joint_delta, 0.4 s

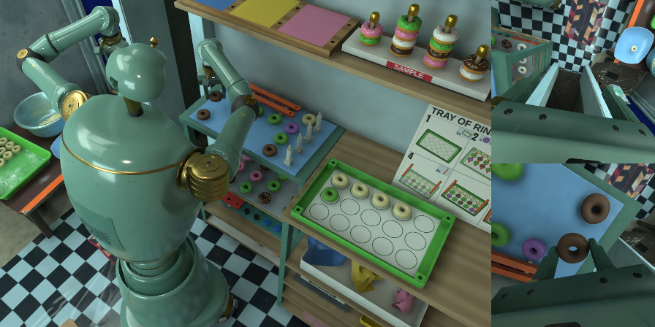R joints 94 -11 -72 56 115 -125 72, 552 93 75, 1 0 -100, -59 81 0, 53. L joints 140 84 -110 117 148 -130 80, 407 421 169, 0 0 -100, 1 100 0, 110. Torso joints 219. Base. Camera -355 -700 1105, 51 38 -77, 56 -83 -3

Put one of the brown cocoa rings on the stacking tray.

R508516499522525484517495 L500500500500500500501500 B500500500
